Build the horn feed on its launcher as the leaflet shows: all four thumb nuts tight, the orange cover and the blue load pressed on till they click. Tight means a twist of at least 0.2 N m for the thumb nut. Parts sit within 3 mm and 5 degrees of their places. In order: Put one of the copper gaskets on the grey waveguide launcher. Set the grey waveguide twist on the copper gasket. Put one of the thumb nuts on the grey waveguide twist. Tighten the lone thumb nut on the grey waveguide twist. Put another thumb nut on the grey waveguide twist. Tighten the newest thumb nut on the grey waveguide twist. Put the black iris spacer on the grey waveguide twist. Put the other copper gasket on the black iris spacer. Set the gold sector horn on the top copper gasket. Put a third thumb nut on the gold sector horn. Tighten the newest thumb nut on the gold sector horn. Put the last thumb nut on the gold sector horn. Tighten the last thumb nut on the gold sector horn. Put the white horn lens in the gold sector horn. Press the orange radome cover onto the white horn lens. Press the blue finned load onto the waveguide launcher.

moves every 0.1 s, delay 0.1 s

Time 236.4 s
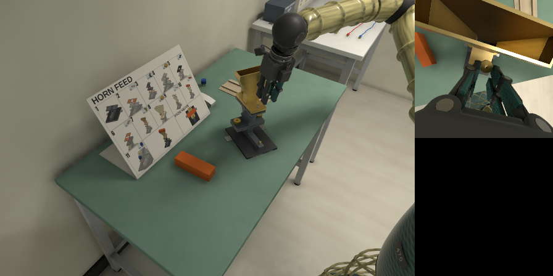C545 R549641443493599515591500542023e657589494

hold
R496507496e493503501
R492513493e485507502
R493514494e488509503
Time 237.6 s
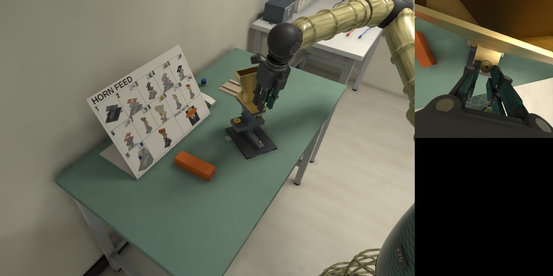C545 R546647440493599515591500542023e652593495

R498504501e497507502
R498505501e498507502
R500505500e498505501
R500505499e499506502
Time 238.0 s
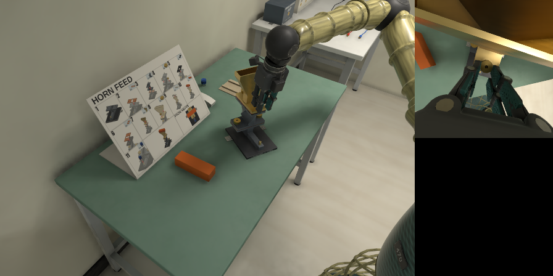C545 R546649441493599515591500542023e651596496

R500505499e499506502
R500500499
hold
hold
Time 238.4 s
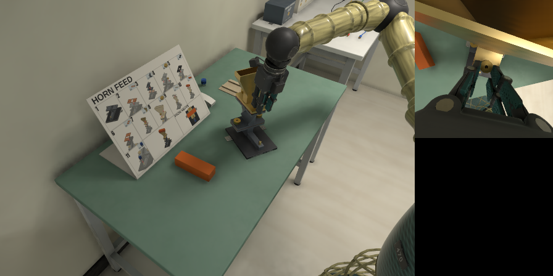C545 R546649441493599515591500542023e651597497

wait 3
R499499499500500500515
R499500499500500500504
hold
R500502495
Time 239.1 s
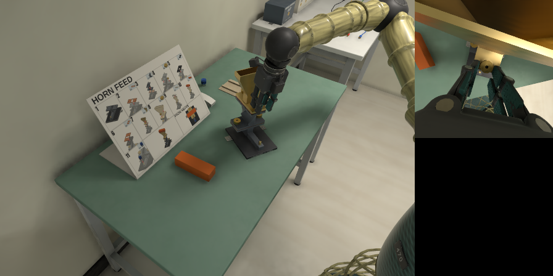C545 R546649441493599516591500542035e651597497

R501505488e493503501
R504506488e496509503
R507505496
R504501510
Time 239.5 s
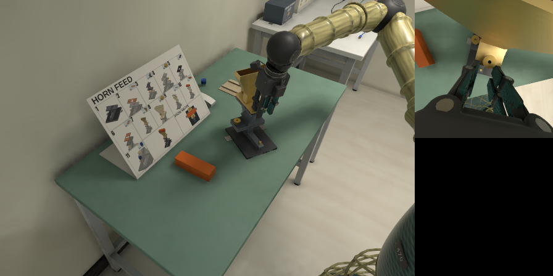C545 R547651437493598516591499542027e650599497

R496499521
R489499519
R490500508
R496499492
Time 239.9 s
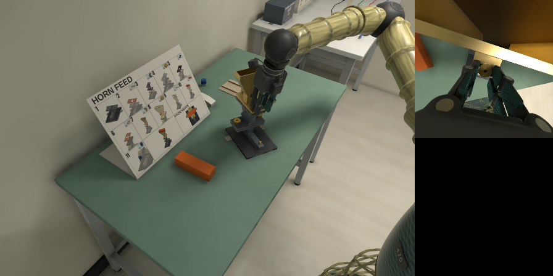C545 R545651444493599515591500542027e650601498

R505499478
R510499478
R510498489
R505499507
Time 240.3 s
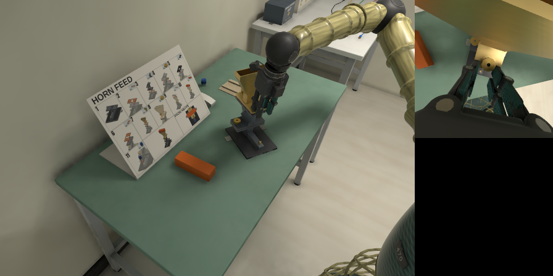C545 R547651437493598516591499542027e650599497

R496500522
R489501520
R489501508e493497499
R496500492
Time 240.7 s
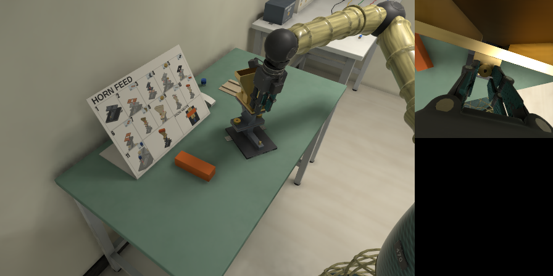C545 R545651444493599515591500542027e650601498

R505499478
R510499478
R510499489
R505499506
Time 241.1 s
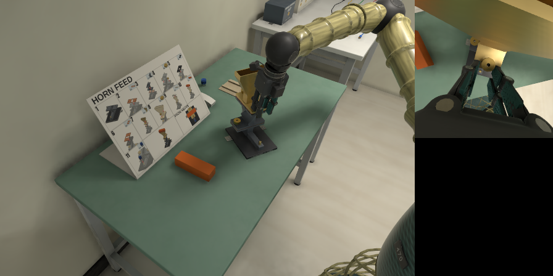C545 R547651438493598516591499542027e650599497

R496500522
R489500520
R489500508
R496499491
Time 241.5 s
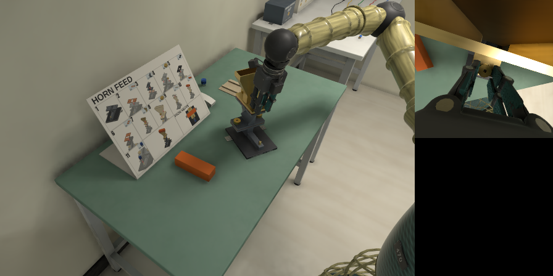C545 R545651444493599515591500542027e650601498

R505499477
R510499478
R510499490
R505499507e508515504
